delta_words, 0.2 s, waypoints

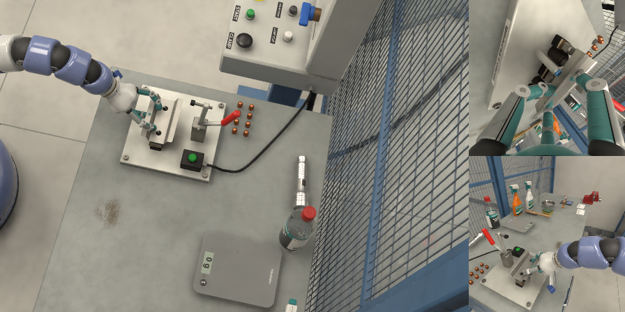R -56 1692 846, 65 75 -13, 73 -66 -15, 42, tips 0 10 134, 32 22 150, -32 22 150. Camera 1769, 10 91 40, 99 -11 0

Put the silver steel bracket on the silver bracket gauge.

R down 9 tipaway 0t500511490i499491499m501491499
